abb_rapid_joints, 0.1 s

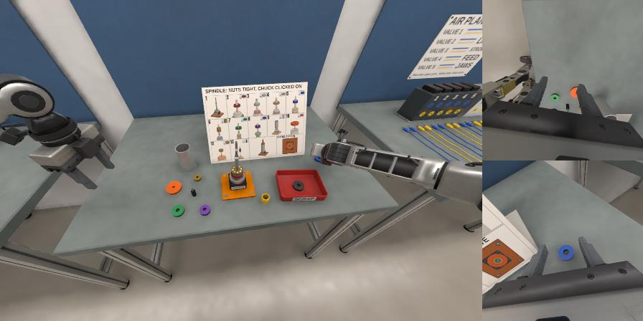R joints 65 49 -93 82 20 -49 -93, 616 -340 49, 73 -24 -64, -31 -95 0, 61. L joints 113 76 -116 110 93 -85 117, 388 371 181, 0 0 -100, 99 -10 0, 58. Torso joints 485. Base. Head 0 46. Camera 121 0 509, 70 0 -72, 0 -100 0
T_ROB_R: MoveAbsJ [65.3,48.7,-92.5,82.1,19.9,-48.9,-93.4], vmax, fine, tool0;
T_ROB_R: g_MoveTo 61.0;
T_ROB_L: MoveAbsJ [112.5,76.3,-115.7,110.0,93.5,-84.8,116.6], vmax, fine, tool0;
T_ROB_L: g_MoveTo 57.7;
Set_torso [485.2];
Set_base [0.0,0.0,0.0];
Set_head [0.0,46.0];

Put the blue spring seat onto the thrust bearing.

T_ROB_R: MoveAbsJ [63.0,47.2,-92.6,79.1,17.6,-46.9,-91.7], vmax, fine, tool0;
T_ROB_L: MoveAbsJ [112.5,76.2,-115.7,109.9,93.5,-84.8,116.6], vmax, fine, tool0;
Set_head [-0.1,45.9];
